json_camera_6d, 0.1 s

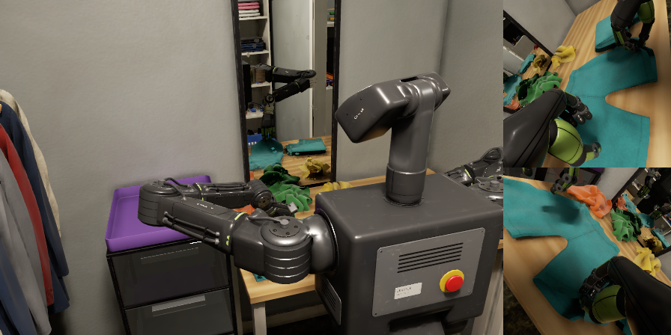R 339 244 1207, 6 92 40, -57 -29 76, 0, tips 16 44 121, 21 58 125, 4 57 124, -12 55 121, -28 56 110. L 103 217 1196, 7 92 40, -60 35 -72, 37, tips 15 -21 125, 21 -73 125, 4 -73 125, -12 -74 122, -27 -75 110. Base. Camera 1580, -6 -92 -40
{"right": {"position": [0.339, 0.244, 1.207], "rotation": [-0.816, 0.274, -0.509, -0.575, -0.292, 0.765], "gripper": 0.000, "thumb": [0.016, 0.044, 0.121], "index": [0.021, 0.058, 0.125], "middle": [0.004, 0.057, 0.124], "ring": [-0.012, 0.055, 0.121], "little": [-0.028, 0.056, 0.110]}, "left": {"position": [0.103, 0.217, 1.196], "rotation": [0.798, 0.190, -0.572, -0.599, 0.354, -0.718], "gripper": 0.037, "thumb": [0.015, -0.021, 0.125], "index": [0.021, -0.073, 0.125], "middle": [0.004, -0.073, 0.125], "ring": [-0.012, -0.074, 0.122], "little": [-0.027, -0.075, 0.110]}, "base": [0.000, 0.000, 0.000]}

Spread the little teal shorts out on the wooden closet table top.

{"right": {"position": [0.336, 0.220, 1.201], "rotation": [-0.816, 0.275, -0.509, -0.575, -0.290, 0.765], "gripper": 0.000, "thumb": [0.017, 0.052, 0.119], "index": [0.020, 0.051, 0.122], "middle": [0.004, 0.055, 0.124], "ring": [-0.012, 0.054, 0.121], "little": [-0.028, 0.057, 0.110]}, "left": {"position": [0.103, 0.216, 1.196], "rotation": [0.798, 0.190, -0.572, -0.599, 0.355, -0.718], "gripper": 0.038, "thumb": [0.015, -0.020, 0.125], "index": [0.021, -0.073, 0.125], "middle": [0.004, -0.073, 0.125], "ring": [-0.012, -0.074, 0.122], "little": [-0.027, -0.076, 0.110]}, "base": [0.000, 0.000, 0.000]}
